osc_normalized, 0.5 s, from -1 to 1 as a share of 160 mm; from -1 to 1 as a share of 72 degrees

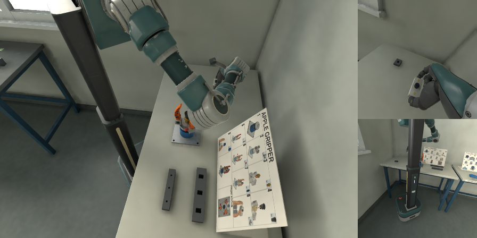R 434 -151 969, -21 21 -95, 70 71 0, 34, tips 15 13 124, 15 80 125, 7 45 63, -10 43 56, -22 42 51. Base. Camera -123 -705 1653, 31 52 -79, 85 -52 -1

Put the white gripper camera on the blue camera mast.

[-0.101, 0.024, 0.055, -0.004, 0.004, 0.031, 0.61, 0.000, 0.000, 0.000, 0.000, 0.000, 0.000, 0.000, 0.000, 0.000, 0.000, 0.000, 0.000, 0.000, 0.000, 0.000, 0.000, 0.000, 0.000]
